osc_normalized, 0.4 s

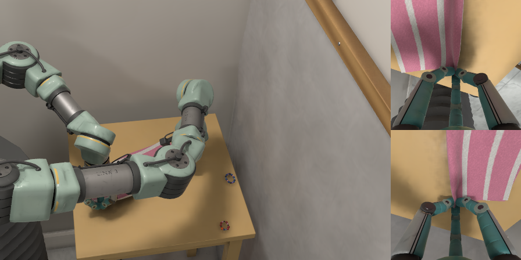R 603 -303 36, -1 0 -100, 76 64 -1, 1, tips 0 -10 147, 7 4 147, -6 3 147. L 335 -205 36, 0 0 -100, 17 -99 0, 0, tips 0 6 147, 10 -5 147, -5 -3 148. Camera -313 -823 1204, 62 34 -71, 54 -84 7

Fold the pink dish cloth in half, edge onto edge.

[-0.022, -0.070, -0.061, 0.000, 0.000, 0.000, 0.86, 0.000, 0.000, 0.000, 0.000, 0.000, 0.000, 0.000, 0.000, 0.000, -0.029, -0.073, -0.057, -0.025, 0.001, 0.001, 0.83, 0.000, 0.000, 0.000, 0.000, 0.000, 0.000, 0.000, 0.000, 0.000]
